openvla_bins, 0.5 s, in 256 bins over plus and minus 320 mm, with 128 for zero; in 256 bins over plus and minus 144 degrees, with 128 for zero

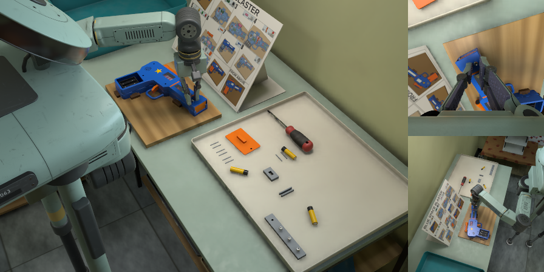R -36 -122 1433, 2 71 71, -97 19 -16, 14. Base. Camera 1004, -3 -71 -71

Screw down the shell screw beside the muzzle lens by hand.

126 130 127 127 89 89 29 128 128 128
